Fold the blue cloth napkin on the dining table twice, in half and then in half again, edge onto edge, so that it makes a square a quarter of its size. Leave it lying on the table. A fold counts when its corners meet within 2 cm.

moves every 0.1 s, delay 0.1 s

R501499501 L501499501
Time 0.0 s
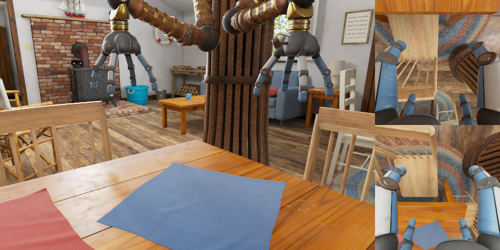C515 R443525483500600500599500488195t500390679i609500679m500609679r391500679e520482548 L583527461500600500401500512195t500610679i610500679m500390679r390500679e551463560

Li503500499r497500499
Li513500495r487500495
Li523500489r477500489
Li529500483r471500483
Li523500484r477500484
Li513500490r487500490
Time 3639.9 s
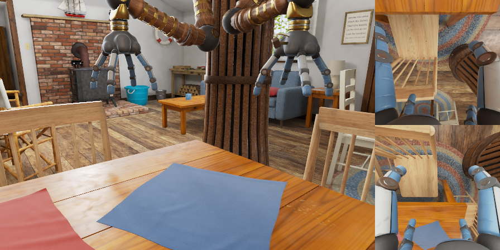C515 R443525483500600500599500488195t500390679i609500679m500609679r391500679e520481548 L583527461500600500401500512195t500610679i644500659m500390679r356500659e551463560

hold
hold
hold
hold
hold
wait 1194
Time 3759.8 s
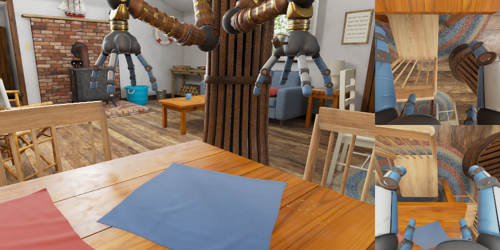C515 R443525483500600500599500488195t500390679i609500679m500609679r391500679e520481548 L583527461500600500401500512195t500610679i644500659m500390679r356500659e551463560

hold
hold
hold
hold
hold
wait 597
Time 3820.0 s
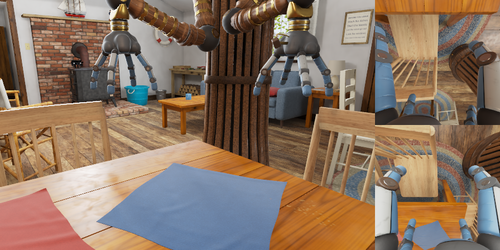C515 R443525483500600500599500488195t500390679i609500679m500609679r391500679e520481548 L583527461500600500401500512195t500610679i644500659m500390679r356500659e551463560

hold
hold
hold
hold
hold
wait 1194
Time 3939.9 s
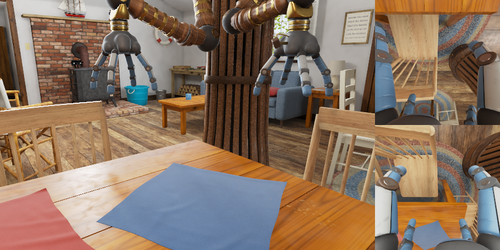C515 R443525483500600500599500488195t500390679i609500679m500609679r391500679e520481548 L583527461500600500401500512195t500610679i644500659m500390679r356500659e551463560

hold
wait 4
R506499493500502500500t500504500i496500500m500496500r504500500e499500497 L502500498500502500500t500495500m500505500e505505495
R512500485500505500500t500510500i490500500m500490500r510500500 L502499494500505500500t500490500m500510500e512510493
R518500476500508500500t500511500i489500500m500489500r511500500 L503499490500507501500t500488500m500512500e518513490
R522500467500510500500t500509500i489500500m500489500r511500500 L504499487500509501500t500490500m500511500e521514488
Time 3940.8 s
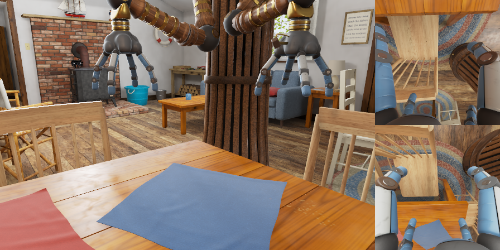C515 R445525480500600500599500485189t500395679i604500679m500604679r396500679e521481547 L583527459501600500401501515189t500604679i644500659m500396679r356500659e553465559

R524501464500511501500t500507500i489500500m500489500r511500500 L505500486500511500500t500493500m500511500e518510486
R525501464499511501500t500505500i489500500m500489500r511500500 L504499486499511501500t500495500m500511500e515507485
R525500464499511501500t500506500i489500500m500489500r511500500e519479474 L503498486499511501500t500495500m500511500e507500484
R525500464500512500500t500507500i490500500m500490500r510500500e518477473 L503498486499511500500t500494500m500511500e502496483
R525500464500512500500t500508500i496500500m500496500r504500500e512480476 L504498485499510500500t500493500m500511500
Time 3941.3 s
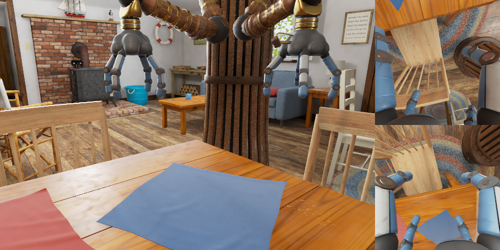C515 R458526460500600500593500464159t500408679i587500679m500587679r413500679e530472534 L584526451500600500406500535158t500591679i644500659m500414679r356500659e562470552

R524501464499511501500t500508500i496500500m500496500r504500500e509482479 L504499485500510501500t500492500m500511500
R525500464499511501500t500499500i499500500m500499500r501500500e508480479 L503499486500511501500t500492500m500512500
R525500464499511500500t500502500i489500500m500489500r511500500e506479478 L503498486499511500500t500492500m500512500
R524500465499511500500t500500499i499500500m500499500r501500500e503479479 L503498486499510500500t500492500m500512500
R522500467499510501500t500503500i499500500m500499500r501500500e501480480 L503498487499510501500t500492500m500512500
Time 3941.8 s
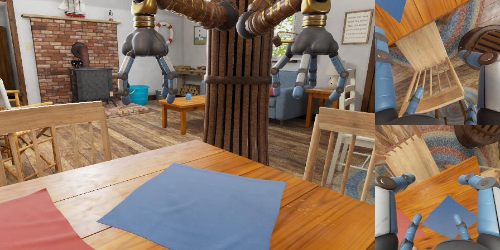C515 R472527439500600501583500444145t500415679i579500679m500579679r421500679e535461522 L586526442500600501416500554129t500579679i644500659m500431679r356500659e564468544

R519500472499509501500t500504500i504500500m500504500r496500500 L503499489499509501500t500492500m500512500
R516500478499507500500 L503499492499507500500t500490500m500512500
R512499484499505500500 L501499495500504500500t500489500m500513500
R507499491499503500500 L501498497500503500500t500488500m500513500
R504499496 L501498499t500488500m500513500
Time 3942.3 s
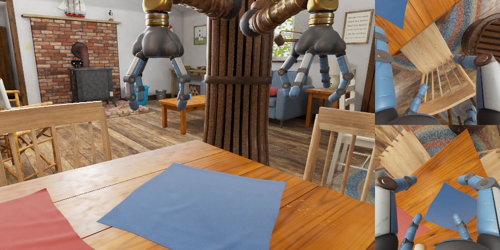C515 R481528424500600501573501431140t500420679i579500679m500579679r421500679e536453514 L587526436500600500425499566096t500565679i644500659m500449679r356500659e566467538

Lt500487500m500513500
L500500501t500487500m500513500
Lt500487500m500506500
R500499501 Lt500487499m500506499
Lt500487499
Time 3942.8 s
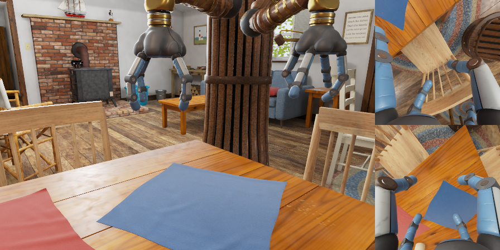C515 R482528423500600500572500431140t500420679i579500679m500579679r421500679e536452513 L587526436500600500426500567058t500544679i644500659m500467679r356500659e566467538

R500498502 L501499502t500498499m500505498
Lt500494497i499500501m500514494r501500501
Lt500497500i502500498m500500501r498500498
Lt500498501i502500498m500497502r498500498
Lt500499502
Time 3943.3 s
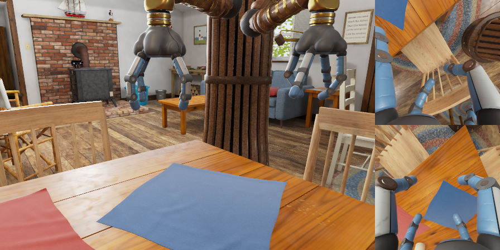C515 R482528423500600500572500431140t500420679i580500679m500579679r421500679e536452513 L587526436500600500426500567036t500532677i644500659m500477676r356500659e566467538

Lt500499500m500501499
L500498501t500499500m500499500
R501498501e499500496 Lt500498500i503500497r497500497e498501496
Re500503495 Le498505496
Re500507495 L501499502e497508495
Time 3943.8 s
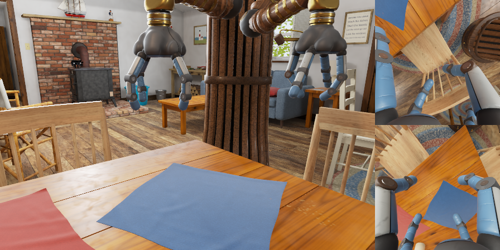C515 R482528423500600500572500431140t500420679i580500679m500579679r421500679e536453513 L587525436500600500426500567040t500530679i644500660m500471678r356500660e566468538

R500498501e500509495 Le496510494
Re501511495 Le496512493
Re501512494 Le496512492
Re500511494 Le496512492
Re500511494 Le496511492
